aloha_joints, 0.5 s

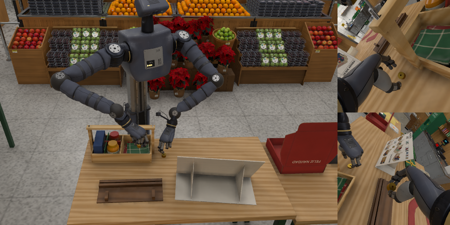R joints 62 77 -86 116 78 -35 -7, 451 -278 250, 1 0 -100, 70 71 1, 19, tips 14 28 124, 23 63 126, 6 62 124, -10 43 56, -22 42 51. L joints 62 14 -121 97 12 -39 70, 360 -68 63, 0 0 -100, -53 85 0, 48, tips 15 -15 124, 24 -78 125, 6 -78 125, -10 -41 66, -21 -39 59. Torso joints 936. Base. Camera 1502 -798 1231, -69 46 -56, 54 84 2
[1.080, 0.244, -2.120, 1.688, 0.215, -0.676, 1.228, 0.50, 0.015, -0.015, 0.124, 0.024, -0.078, 0.125, 0.006, -0.078, 0.125, -0.010, -0.041, 0.066, -0.021, -0.039, 0.059, 1.084, 1.345, -1.495, 2.026, 1.362, -0.615, -0.120, 0.20, 0.014, 0.028, 0.124, 0.023, 0.063, 0.126, 0.006, 0.062, 0.124, -0.010, 0.043, 0.056, -0.022, 0.042, 0.051, 0.936, 0.000, 0.000, 0.000]

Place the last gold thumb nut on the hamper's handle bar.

[1.075, 0.238, -2.122, 1.673, 0.213, -0.660, 1.220, 0.50, 0.015, -0.015, 0.124, 0.024, -0.078, 0.125, 0.006, -0.078, 0.125, -0.010, -0.041, 0.066, -0.021, -0.040, 0.060, 1.087, 1.343, -1.491, 2.038, 1.358, -0.625, -0.117, 0.04, 0.017, 0.048, 0.118, 0.021, 0.050, 0.122, 0.006, 0.054, 0.121, -0.010, 0.043, 0.056, -0.021, 0.042, 0.051, 0.936, 0.000, 0.000, 0.000]
